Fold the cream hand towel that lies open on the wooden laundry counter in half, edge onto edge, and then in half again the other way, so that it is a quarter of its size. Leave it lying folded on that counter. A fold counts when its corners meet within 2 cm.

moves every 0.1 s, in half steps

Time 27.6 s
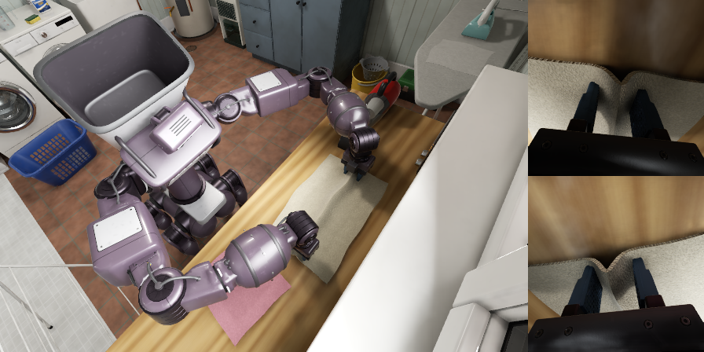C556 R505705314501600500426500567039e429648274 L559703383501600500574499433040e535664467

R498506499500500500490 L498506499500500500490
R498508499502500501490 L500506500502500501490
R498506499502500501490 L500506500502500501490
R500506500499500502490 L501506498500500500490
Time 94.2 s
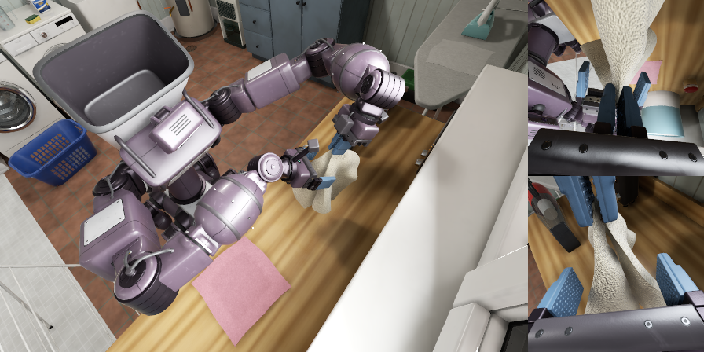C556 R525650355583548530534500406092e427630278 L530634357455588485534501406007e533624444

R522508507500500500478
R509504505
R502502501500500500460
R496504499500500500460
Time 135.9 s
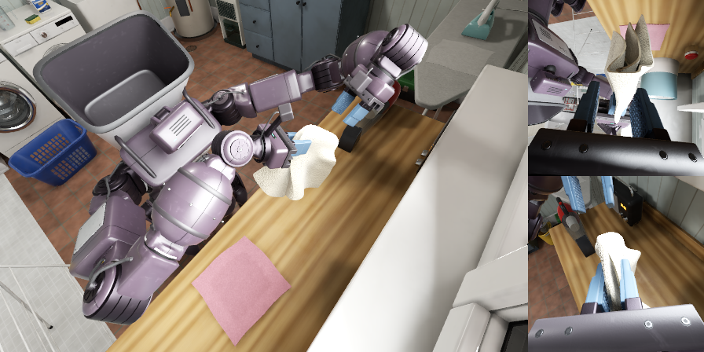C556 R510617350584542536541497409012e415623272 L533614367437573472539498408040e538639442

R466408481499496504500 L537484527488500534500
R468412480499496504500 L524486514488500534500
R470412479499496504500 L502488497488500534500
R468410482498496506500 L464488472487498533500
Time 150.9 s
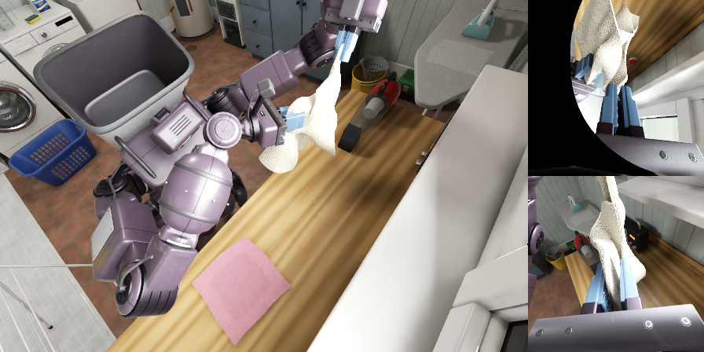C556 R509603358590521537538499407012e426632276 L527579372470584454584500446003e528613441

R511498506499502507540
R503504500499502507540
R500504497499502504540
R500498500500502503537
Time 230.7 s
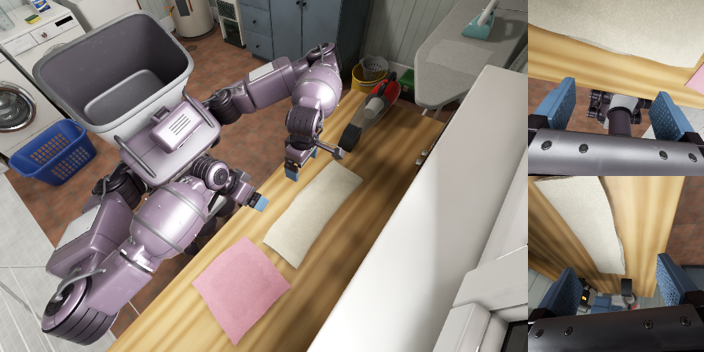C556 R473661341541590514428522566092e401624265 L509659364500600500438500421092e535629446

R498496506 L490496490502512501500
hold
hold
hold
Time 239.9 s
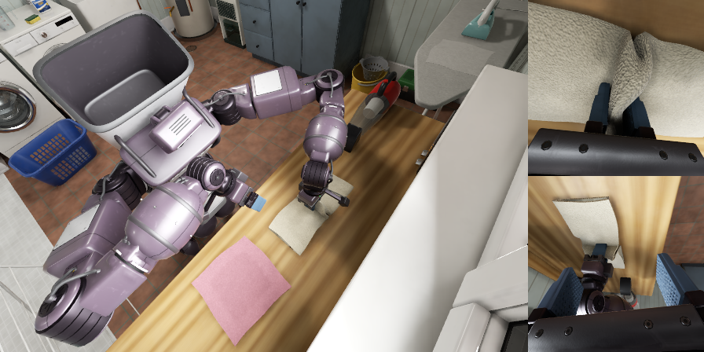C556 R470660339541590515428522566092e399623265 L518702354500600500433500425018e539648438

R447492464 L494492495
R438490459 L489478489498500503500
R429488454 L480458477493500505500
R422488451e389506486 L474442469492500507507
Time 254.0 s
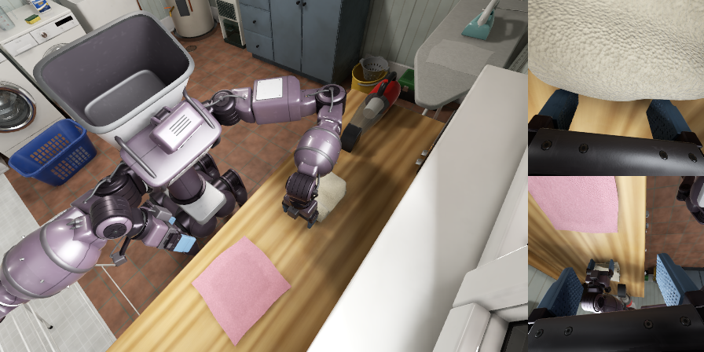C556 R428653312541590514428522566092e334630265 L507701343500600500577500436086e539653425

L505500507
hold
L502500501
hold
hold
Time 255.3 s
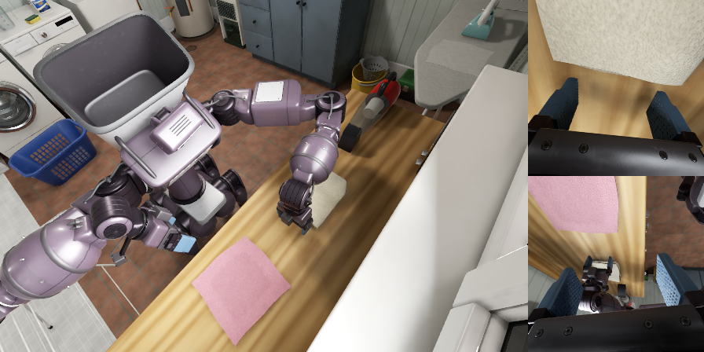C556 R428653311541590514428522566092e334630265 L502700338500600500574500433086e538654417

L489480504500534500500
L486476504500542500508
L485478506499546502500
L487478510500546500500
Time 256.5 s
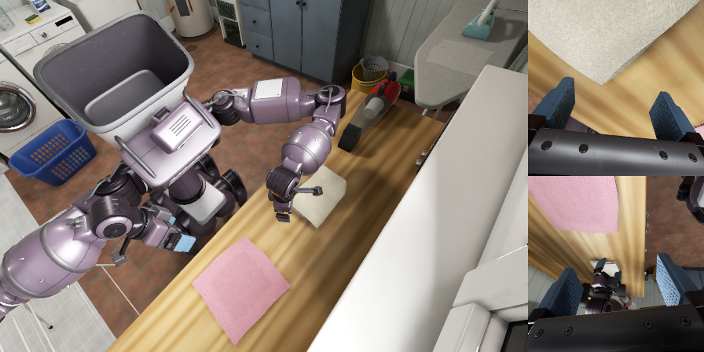C556 R428653312541590514428522566092e334630265 L496693350506599513477515404094e538650419

L498502529510546497500
L496500528510546497500
L496500525508542499500
L498500519508534499500
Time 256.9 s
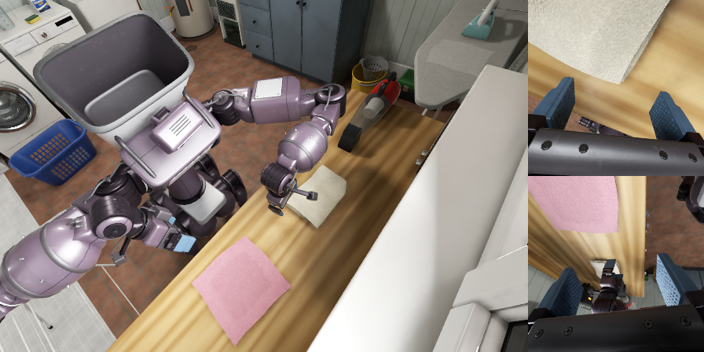C556 R428653312541590514428522566092e334630265 L496694356513598517447521418094e538650420

L499502514507526501500e500492503
L499500512506520499500
L499500507
hold
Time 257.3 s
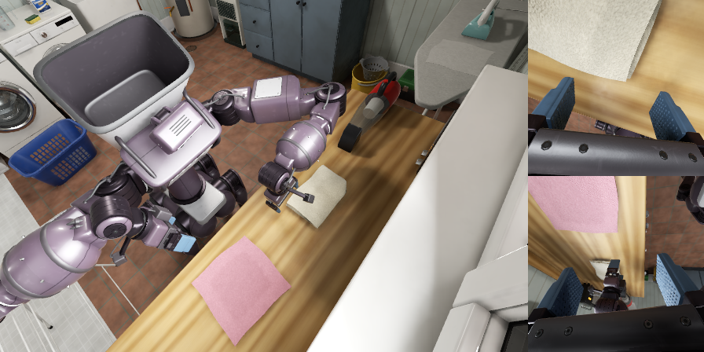C556 R428653312541590514428522566092e334630265 L495694358516597519438524425094e538648421

L500500500500500500500
L500500500
L501500498500500500497
L517502491
L534504479
L552504470
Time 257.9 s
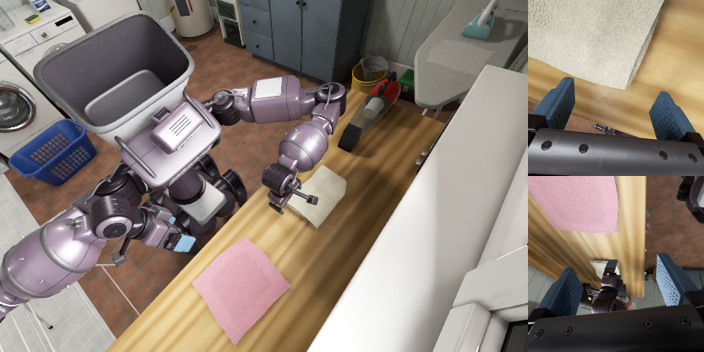C556 R428653312541590514428522566092e334630265 L499694356515597519438524426094e538649421

L558506465
L549514470500500500497
L536522477
L521524486498500499497
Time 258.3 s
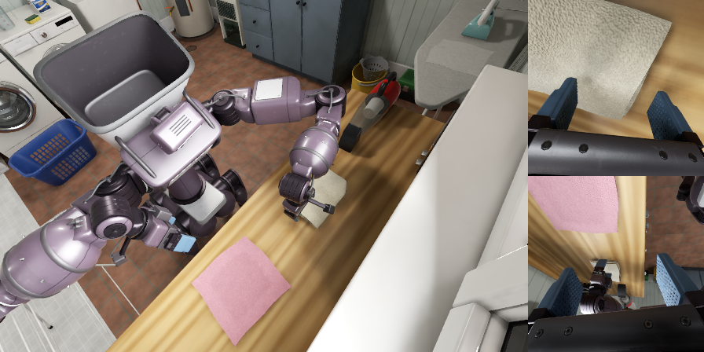C556 R428653312541590514428522566092e334630265 L510697350515597519438524426088e538651420

L511522493
L502512497500500500497
L501504498
L500500500500500500497
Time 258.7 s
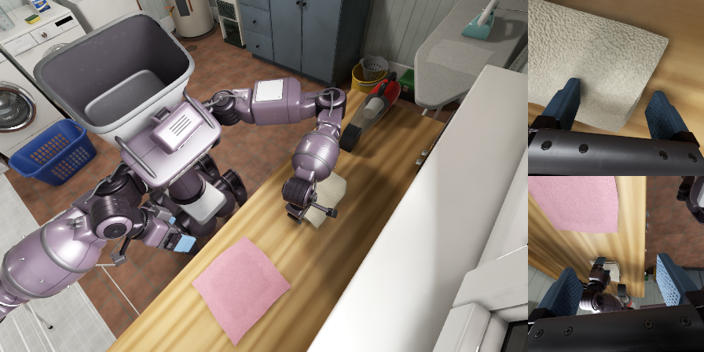C556 R428653312541590514428522566092e334630265 L511700348515597519438524425082e539653420

L500500500
L502500501498500499497
L505504504
L508506509500500500500
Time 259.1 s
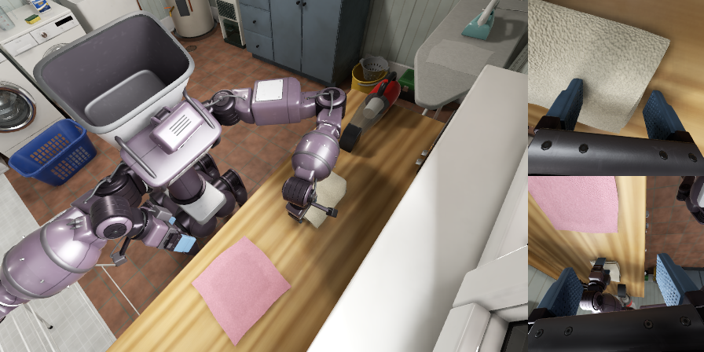C556 R428653312541590514428522566092e334630265 L512700349516597519438524425076e539653421

L509506512
L510506513
L510504513
L512504514500500500497
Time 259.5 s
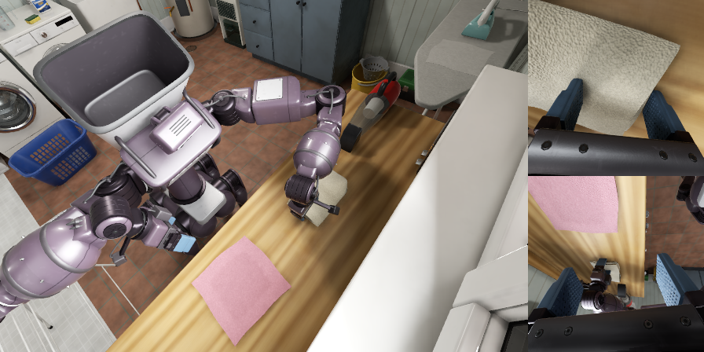C556 R428653312541590514428522566092e334630265 L513701351515597518438524425076e539653424

L510502513
L509500512
L508500509496500505500
L506500505490500510500
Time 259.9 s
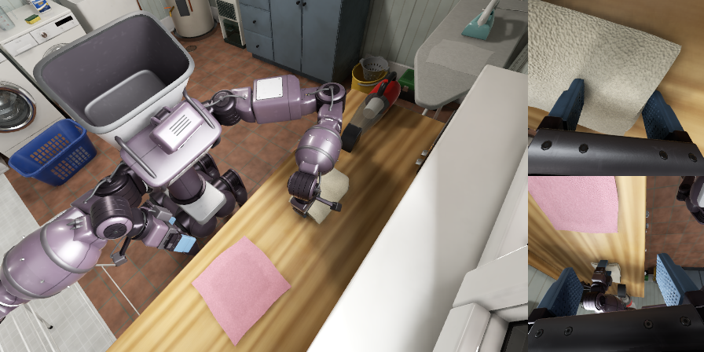C556 R428653312541590514428522566092e334630265 L515701353515597518438524425073e540653427

L502498501484500513500
L502498501482500514497
L503500502486500512500
L503500505490500510497
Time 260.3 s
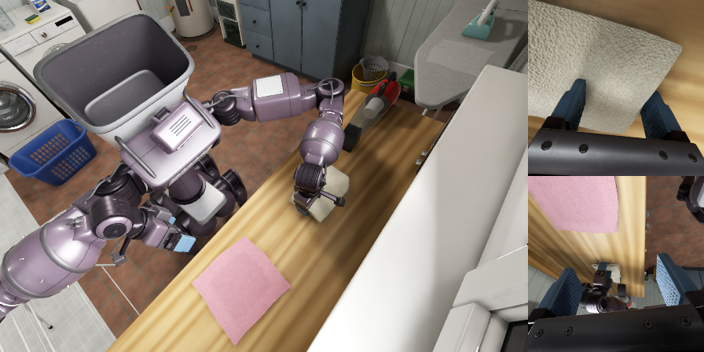C556 R428653312541590514428522566092e334630265 L516700354505600506436508424070e540654434

hold
R500500500
hold
hold
L502492501510500490500
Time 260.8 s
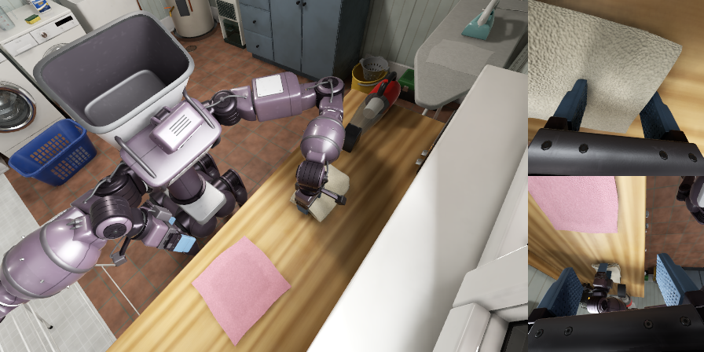C556 R428653312541590514428522566092e334630265 L516700355503600504436505424067e540654436

L504482501520500480500
L504480501526500477500
L502480501527500478500e491466450
L502480501526502477500e488452450
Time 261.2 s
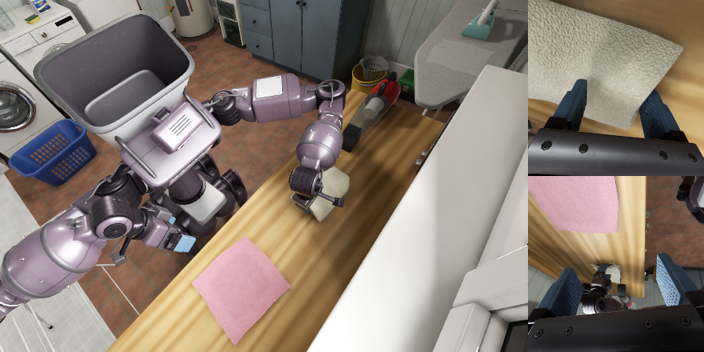C556 R428653312541590514428522566092e334630265 L517697355516597519438525426067e539650427

L502480501526502477500e486450450
L502484501527500478500e486456450
L500482500526500480500e481456450
L500480500524500479500e478456450
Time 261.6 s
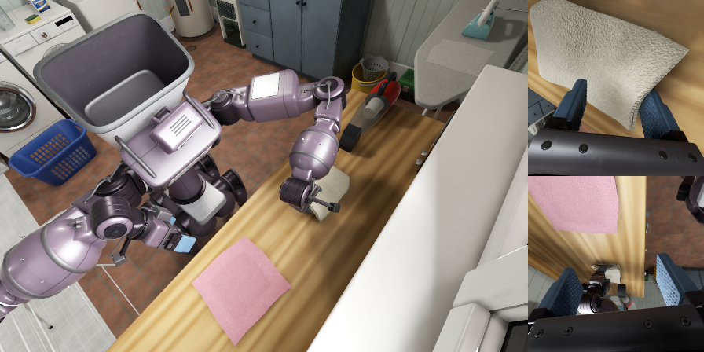C556 R428653311541590514428522566092e334630265 L517692355533585540445552435067e536640416

L502480501526500477500e476456450
L502484501527500478500e473454451
L500484500526500480500e464444446
L500482500524500479500e458438447
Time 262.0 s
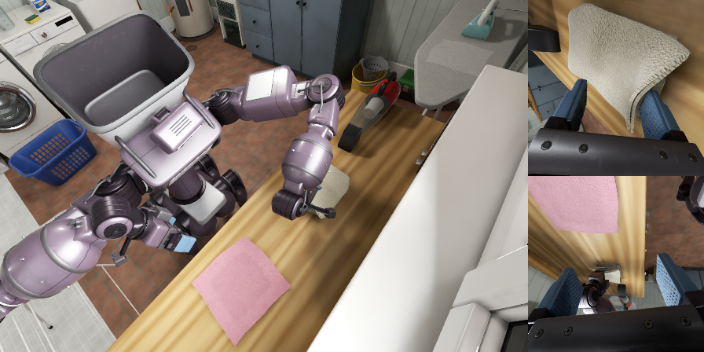C556 R428653311541590514428522566092e334630265 L517689355545572554454570445067e530629405

L502482501524500479500e456442450
L505492507516500487500e469460471
L510500510e488476499
L513504516e495482509
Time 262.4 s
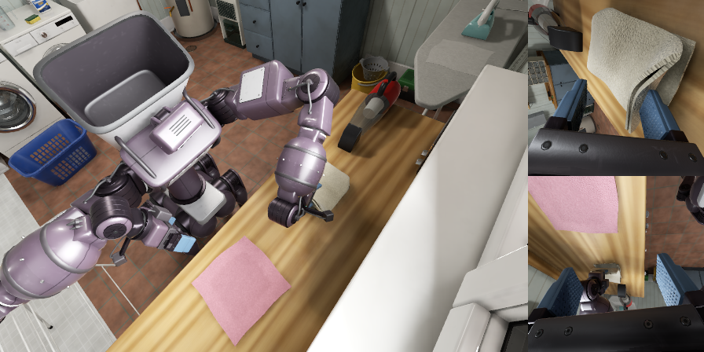C556 R428653312541590514428522566092e334630265 L518686357553557563463582456067e523619399

L512504514e497484510
L509504512e497486508
L509506512e498490506
L507502508e498490506
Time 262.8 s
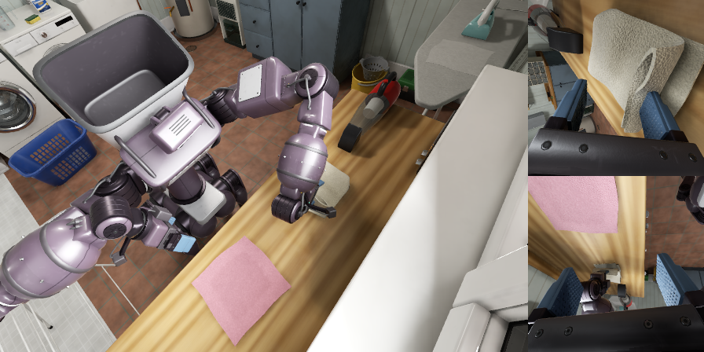C556 R428653312541590514428522566092e334630265 L520687359553557563463582456067e522616400

Le499496502
hold
hold
hold
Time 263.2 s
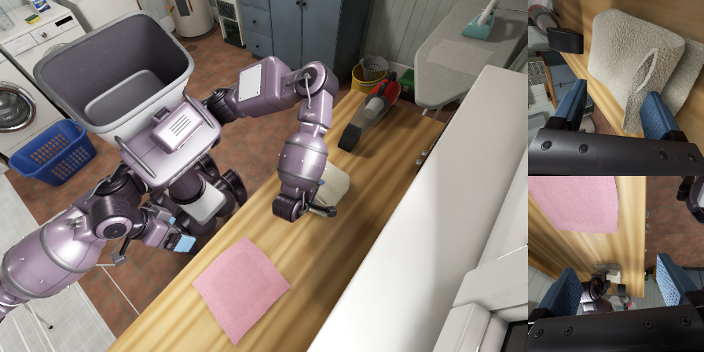C556 R428653312541590514428522566092e334630265 L521687360553558563463582456067e522616401

L500500500
hold
hold
L499506504490500510500
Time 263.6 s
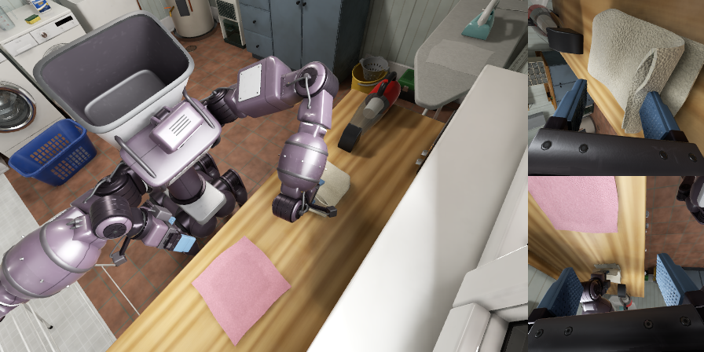C556 R428653312541590514428522566092e334630265 L521687360553558563463582456067e522616401

L497510508478500518500
L498510509474500520500
R500500500 L497512508476500521500
L495514506476500521500
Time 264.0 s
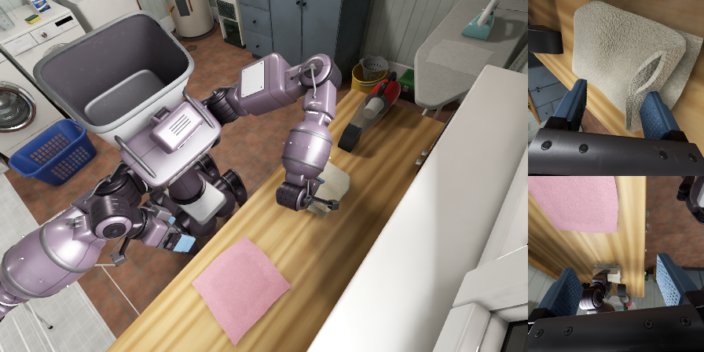C556 R428653311541590514428522566092e334630265 L520689361543575551452567443067e527617411

L497514508476500521500
L495512506476500521500
L495512506476500521500e514508554
L496514505476500521500
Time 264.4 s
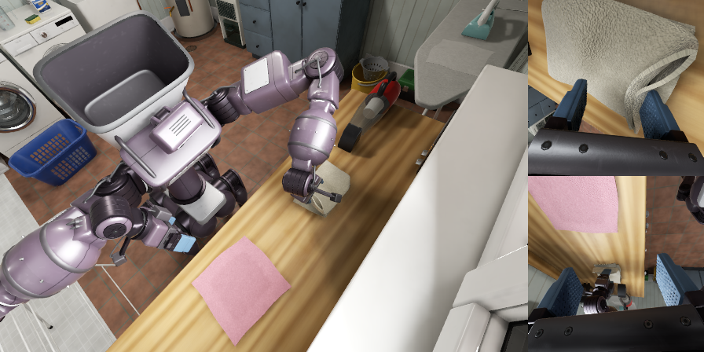C556 R428653311541590514428522566092e334630265 L519692363530589535443546433067e531619423

L495514503474498520500
L493516505476498521500
L496514505477500520500
L498508503484500513500
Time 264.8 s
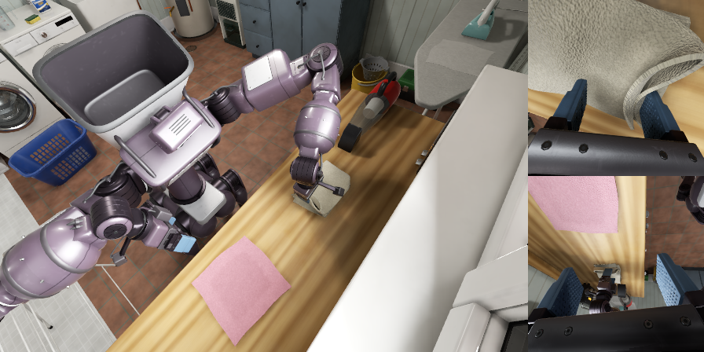C556 R428653311541590515428522566092e334630265 L518695364515597518437524426067e533623435

hold
L498500499
hold
hold
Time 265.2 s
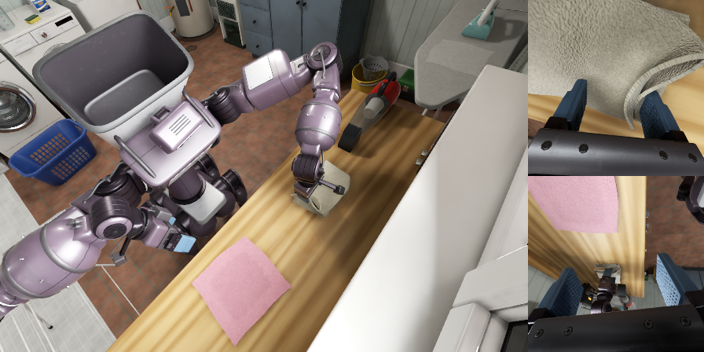C556 R428653312541590514428522566092e334630265 L518696364513598516437520425067e534624437

hold
hold
L502502494496500502500
L504504488493500505500
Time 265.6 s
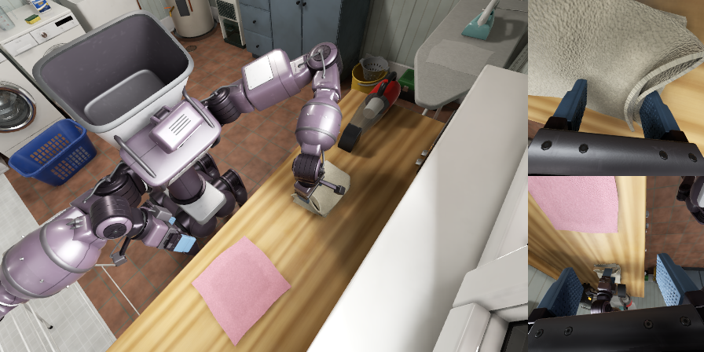C556 R428653312541590514428522566092e334630265 L518696363512598514437518425067e534624437

L506506487492500507500
L504506485492500507500
L504504488493500505500
L503502490493500505500
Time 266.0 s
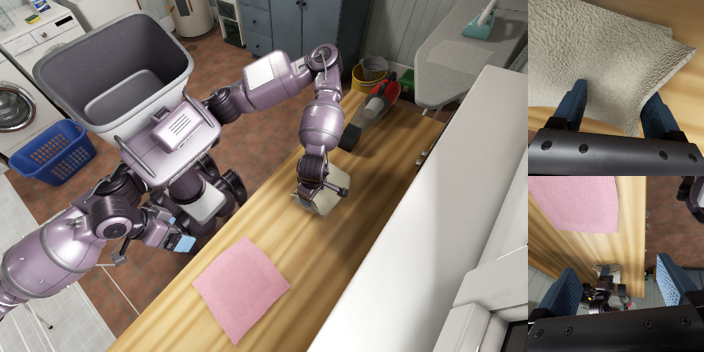C556 R428653312541590514428522566092e334630265 L519697360508599509436512424067e534626437

L502502494
hold
hold
hold
L500502500499500502495
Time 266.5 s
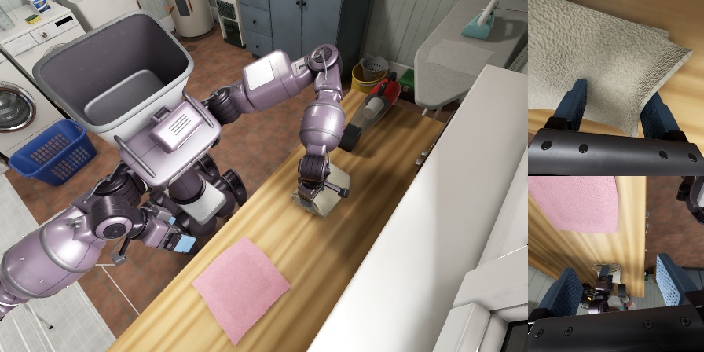C556 R428653312541590514428522566092e334630265 L519697360507600507436510424067e534626437

L500504500498500503500
L498504499499500502495
L495502493
L492500491500500500495
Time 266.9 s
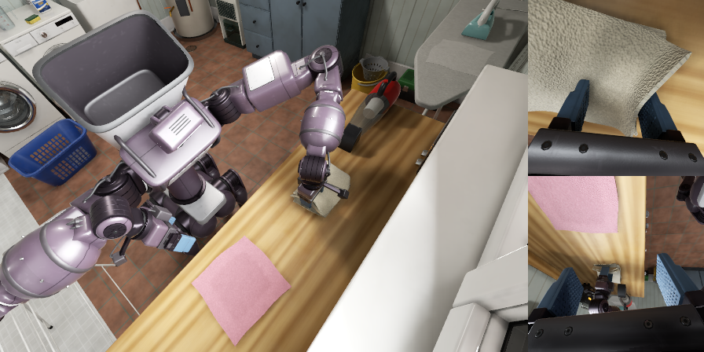C556 R428653311541590514428522566092e334630265 L519698359506600507436509424062e535627437

L490500490e499494489
L490500490500500500495e498494486
L491502488e498494486
L493502489500500500495
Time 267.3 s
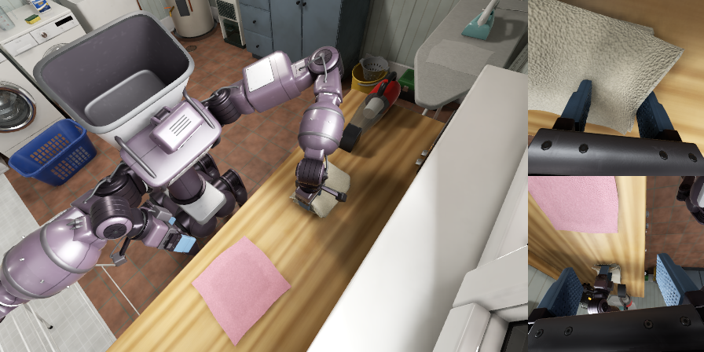C556 R428653311541590514428522566092e334630265 L517698356506600507436509424052e534626434

L492500491
L490500490500500500495
L492502491
L495502493500500500495
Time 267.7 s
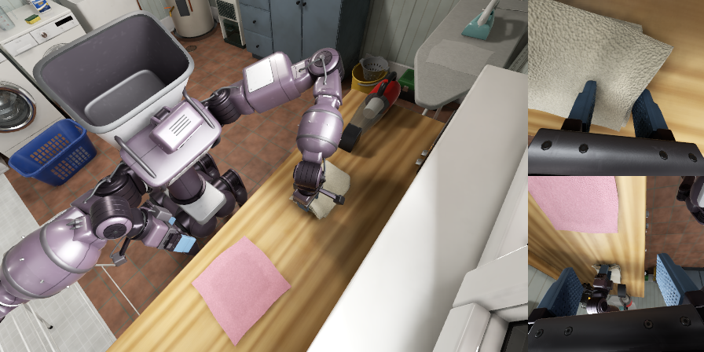C556 R428653311541590514428522566092e334630265 L515698354506600507436509424042e534625431

hold
L498500499500500500495
hold
L500500500500500500495
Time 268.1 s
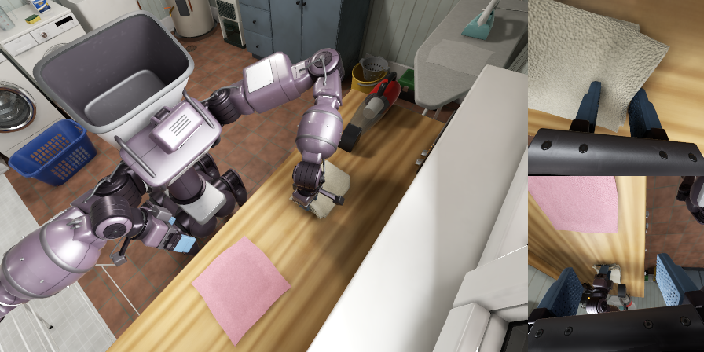C556 R428653311541590514428522566092e334630265 L515698354506600507436509424032e534625431

hold
L500500500500500500495
L500500500
L500500500500500500495
